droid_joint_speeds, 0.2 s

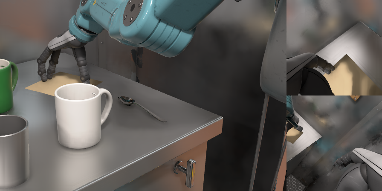R joints 20 -5 -27 130 -14 -114 18, 398 -97 216, 0 0 -100, 100 0 0, 96, tips 15 -12 123, 21 106 124, 4 106 125. L joints 39 8 -35 59 -2 -61 49, 599 182 14, 2 1 -100, -96 -30 -2, 96, tips 15 10 124, 21 -103 125, 5 -104 126. Torso joints 465. Camera -209 740 400, 65 -65 -40, -70 -71 2

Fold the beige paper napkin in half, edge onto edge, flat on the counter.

[0.00, 0.00, 0.00, 0.01, 0.00, 0.00, 0.00, 0.00, 0.000, 0.000, 0.000, 0.000, 0.000, 0.000, 0.000, 0.000, 0.000, 0.01, 0.00, 0.00, 0.03, -0.02, -0.01, 0.01, 0.00, 0.000, 0.000, 0.000, 0.000, 0.000, 0.000, -0.002, 0.005, -0.002, 0.000]
